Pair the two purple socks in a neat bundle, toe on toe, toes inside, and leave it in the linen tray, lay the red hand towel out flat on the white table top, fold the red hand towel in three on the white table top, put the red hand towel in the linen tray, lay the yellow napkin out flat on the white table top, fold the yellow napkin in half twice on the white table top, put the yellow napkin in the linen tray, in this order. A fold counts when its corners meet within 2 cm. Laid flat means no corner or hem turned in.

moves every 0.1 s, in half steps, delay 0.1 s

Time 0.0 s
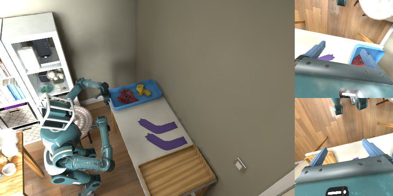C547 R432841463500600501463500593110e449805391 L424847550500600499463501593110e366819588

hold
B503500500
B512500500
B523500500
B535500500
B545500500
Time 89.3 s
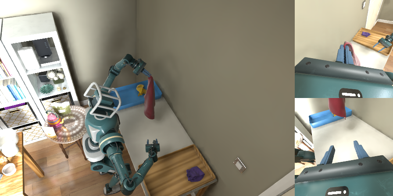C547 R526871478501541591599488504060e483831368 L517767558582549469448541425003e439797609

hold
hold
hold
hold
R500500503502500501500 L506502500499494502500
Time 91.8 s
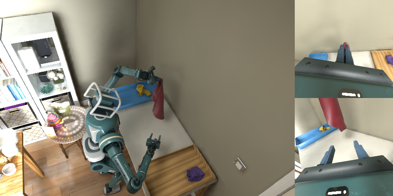C547 R536874493528523593596498472060e492843374 L538774556576553538529526408003e453781586

R510504513506510500500 L521508497497472497500
R508500515506508500500 L518506500497474497500
R507502514506508500500e495540512 L517506499497476497500
R508502512506508500500 L517504499497478497500
R507502511504508498500 L514504499497480497500
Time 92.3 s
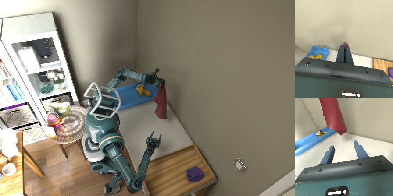C547 R538875496536517592593499464060e492853377 L543776556565553554551522417003e460779575

R506500508504506498500 L511504499497484497500
R504500508503504500500 L510504501500488497500
L506502500501492498500
R502502501500502500500
hold
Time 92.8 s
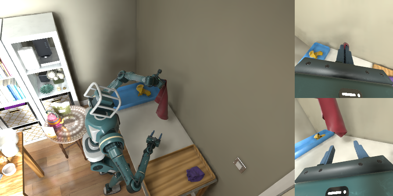C547 R539875498540514591592499460060e491859379 L546777556559553561562520424003e463779568

hold
hold
hold
hold
hold
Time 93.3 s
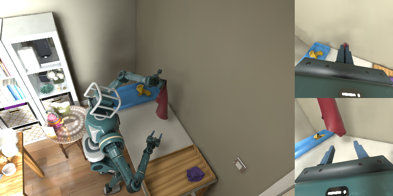C547 R539875498541514590591499459060e491860379 L546777556558553561562520424003e463779568

hold
hold
hold
hold
hold
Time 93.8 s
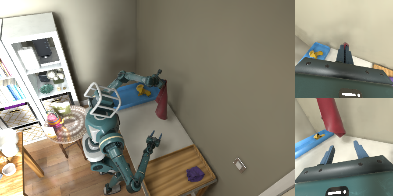C547 R539875498541514590591499459060e491859379 L546777556559553561562520424003e463779568

hold
hold
hold
hold
hold
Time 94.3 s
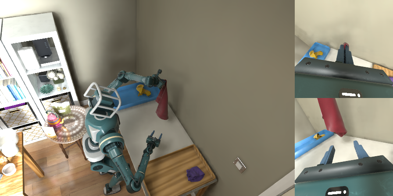C547 R539875498541514590591499459060e491859379 L546777556559553561562520424003e463779568

hold
hold
hold
hold
hold
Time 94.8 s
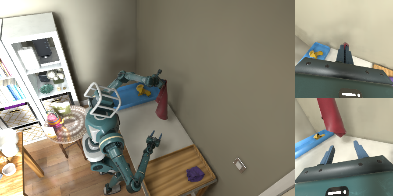C547 R539875498541514590591499459060e491859379 L546777556559553561562520424003e463779568

hold
hold
hold
hold
hold
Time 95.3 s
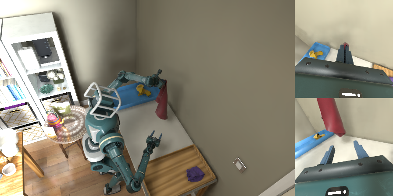C547 R539875498541514590591499459060e491859379 L546777556559553561562520424003e463779568

hold
hold
hold
hold
hold
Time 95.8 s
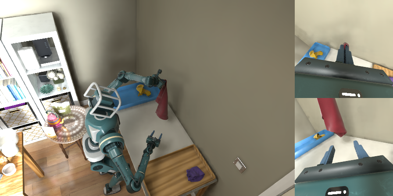C547 R539875498541514590591499459060e491859379 L546777556559553561562520424003e463779568

hold
R500498500
R499496504 L502502501498498499500
R499492507500504500503 L503504503498496499500
R498486514500508500500 L506506505501494498500
R499478520501510498500 L506508505503494497500
R500474528501512498495 L506508505503492497500
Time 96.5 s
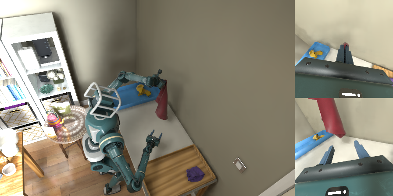C547 R539874500543514589590499457063e492860380 L547778556558553562563519425003e464779568

R499470533500516500493 L505510507501492496500
R497466537502520501500 L506512505501492496500
R495462540503520500500 L508512506501490496500
R495460543501520498500 L509512505503490497500
R497460544501522498497 L509512505503490497500
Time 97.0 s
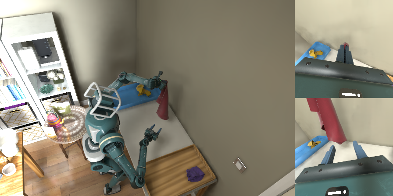C547 R539865509556513582583500444056e498868390 L548780558555550567569518430003e465781567

R497462544501524498507 L508512506503490497500
R495464546501524498500 L508512509501490496500
R498468546501524498500 L509514508502490494500
R498472546500522500497 L509514508504488495500
R496476541500522500507 L508514506504488495500
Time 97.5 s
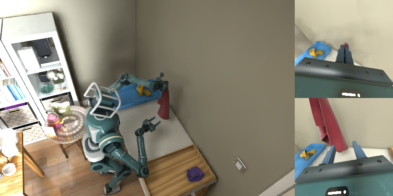C547 R538855521572511568569499428053e506879415 L551784560550547573576517437003e468783565

R493480539501520498500 L508514506504490495500
R494486542501520498500 L509514508503490497500
R495490543501520498500 L510514506503488497500
R494492545501522498500 L510512506504488495500
R491492548501522498496 L508512506504490495500
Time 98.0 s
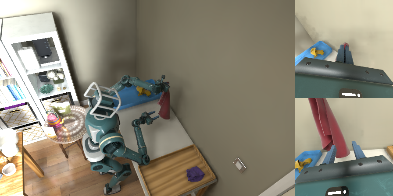C547 R536851532584510554554499416050e507883440 L553788562544543579582516445003e470785561

R490490549501522498500 L508512506503492497500
R491492548501522498497 L508512506503492497500
R493494546500522497500 L506512505503492497500
R492494543500520497500 L506510505503492497500
R492496538501516498500 L506508505503492497500
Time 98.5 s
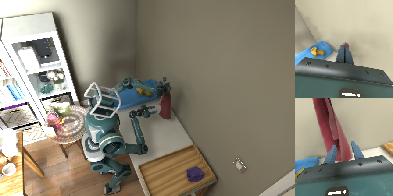C547 R534849544593508535536499407045e503881463 L555791563539540583587515452003e473787558

R493496530501514498500 L505508504503492497500
R495498522500510500503 L504506501501494498500
R498498514500506500500 L503504503501496498500
R499500507 L503502503
R499500502500500500496 L502502501
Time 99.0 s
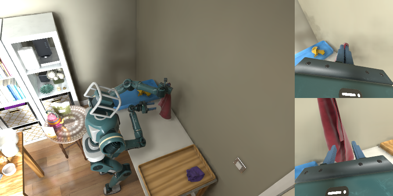C547 R532848551597507524524499403048e499878475 L557793565535538586589514457003e475789556

L500500500500498500500
R500500500
hold
hold
hold
